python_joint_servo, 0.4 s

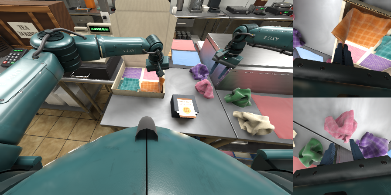R joints 106 47 -121 65 -72 77 -117, 560 -401 134, 0 0 -100, 77 63 0, 40. L joints 93 4 -102 70 -93 61 -115, 566 -77 124, 29 -24 -93, 9 97 -22, 3. Torso joints 435. Base. Head 0 52. Camera 104 0 496, 62 0 -79, 0 -100 0
right.servo_j([1.842, 0.827, -2.107, 1.127, -1.256, 1.351, -2.042])
right.gripper.move(0.040)
left.servo_j([1.628, 0.071, -1.775, 1.213, -1.630, 1.060, -2.005])
left.gripper.move(0.003)
torso.move(0.435)
base.move(0.000, 0.000, 0.000)
head.move(0.001, 0.908)

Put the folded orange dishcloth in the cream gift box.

left.servo_j([1.568, 0.207, -1.766, 1.321, -1.662, 0.931, -1.982])
left.gripper.move(0.000)
head.move(-0.002, 0.906)
